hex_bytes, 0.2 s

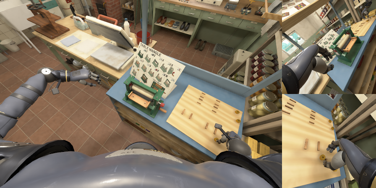R 500 678 90, 1 100 0, 88 -1 47, 40, tips 15 19 124, 23 74 125, 6 74 125, -10 40 66, -22 39 60. L -275 496 379, 41 90 15, -84 43 -32, 20, tips 15 -30 125, 24 -64 126, 7 -64 126, -10 -40 66, -22 -39 59. Base. Camera 747, 0 85 52, 100 0 0

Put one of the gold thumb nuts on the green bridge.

7FE7FE8D281680E81E95C800800800800800800800800800800800800800800800800800800800800800CB1800800800800800800800800800800800800800800800800800800
